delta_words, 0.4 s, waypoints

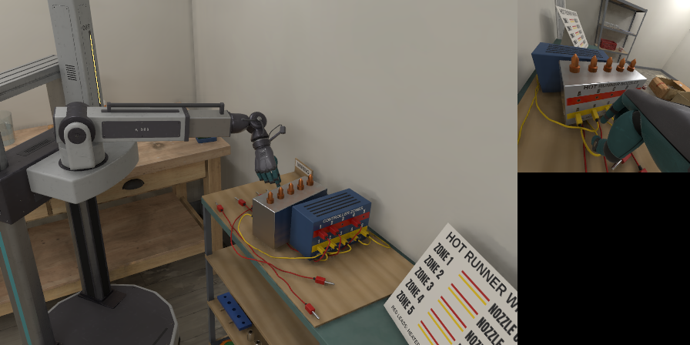R 82 920 1599, 39 92 -2, -7 1 -100, 10, tips 15 27 122, 15 68 123, 6 36 87, -9 31 78, -18 32 70. Base. Camera 1884, 1 48 88, 100 -1 0

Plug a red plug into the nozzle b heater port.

R left 4 down 1 away 21 tipnear 1 ccw 28 tipleft 2 close 1t500500500m500499499r500499499l500500500 B500500500
